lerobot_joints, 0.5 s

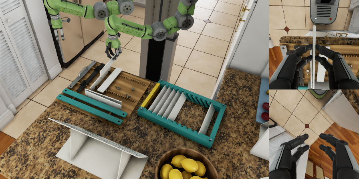R joints 51 2 67 43 58 -146 -35, 382 -566 141, 0 0 -100, 73 68 0, 29, tips 18 -23 147, 18 23 147, -18 23 147, -18 -22 146. L joints -52 -3 57 60 118 150 80, 356 -152 106, 0 0 -100, 0 100 0, 1, tips 18 8 146, 18 -9 146, -18 -9 146, -18 9 146. Torso joints 845. Base. Camera 1399 477 1053, -63 -28 -72, -44 90 3
{"right_j1.pos": 50.6, "right_j2.pos": 2.1, "right_j3.pos": 67.1, "right_j4.pos": 42.9, "right_j5.pos": 58.5, "right_j6.pos": -145.9, "right_j7.pos": -35.0, "right_grip.pos": 23, "right_thumb_x.pos": 18.4, "right_thumb_y.pos": -22.6, "right_thumb_z.pos": 146.7, "right_index_x.pos": 18.4, "right_index_y.pos": 22.8, "right_index_z.pos": 146.5, "right_middle_x.pos": -18.4, "right_middle_y.pos": 22.8, "right_middle_z.pos": 146.5, "right_ring_x.pos": -18.4, "right_ring_y.pos": -22.4, "right_ring_z.pos": 146.2, "left_j1.pos": -51.8, "left_j2.pos": -3.0, "left_j3.pos": 57.0, "left_j4.pos": 59.6, "left_j5.pos": 118.3, "left_j6.pos": 149.7, "left_j7.pos": 80.3, "left_grip.pos": 1, "left_thumb_x.pos": 18.3, "left_thumb_y.pos": 8.2, "left_thumb_z.pos": 146.2, "left_index_x.pos": 18.4, "left_index_y.pos": -9.2, "left_index_z.pos": 146.0, "left_middle_x.pos": -18.4, "left_middle_y.pos": -8.9, "left_middle_z.pos": 145.7, "left_ring_x.pos": -18.4, "left_ring_y.pos": 8.7, "left_ring_z.pos": 145.6, "t1.pos": 845.4, "forward.pos": 0.0, "left.pos": 0.0, "turn_left.pos": 0.0}

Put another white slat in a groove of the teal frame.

{"right_j1.pos": 50.6, "right_j2.pos": 2.1, "right_j3.pos": 67.1, "right_j4.pos": 43.0, "right_j5.pos": 58.5, "right_j6.pos": -145.9, "right_j7.pos": -35.0, "right_grip.pos": 23, "right_thumb_x.pos": 18.4, "right_thumb_y.pos": -22.6, "right_thumb_z.pos": 146.7, "right_index_x.pos": 18.4, "right_index_y.pos": 22.7, "right_index_z.pos": 146.2, "right_middle_x.pos": -18.4, "right_middle_y.pos": 22.7, "right_middle_z.pos": 146.2, "right_ring_x.pos": -18.4, "right_ring_y.pos": -22.7, "right_ring_z.pos": 146.3, "left_j1.pos": -51.5, "left_j2.pos": -3.7, "left_j3.pos": 60.0, "left_j4.pos": 58.2, "left_j5.pos": 116.4, "left_j6.pos": 152.0, "left_j7.pos": 78.1, "left_grip.pos": 0, "left_thumb_x.pos": 18.3, "left_thumb_y.pos": -5.4, "left_thumb_z.pos": 139.8, "left_index_x.pos": 18.4, "left_index_y.pos": 9.1, "left_index_z.pos": 136.6, "left_middle_x.pos": -18.4, "left_middle_y.pos": 9.9, "left_middle_z.pos": 136.4, "left_ring_x.pos": -18.4, "left_ring_y.pos": -9.3, "left_ring_z.pos": 136.4, "t1.pos": 845.4, "forward.pos": 0.0, "left.pos": 0.1, "turn_left.pos": 0.0}
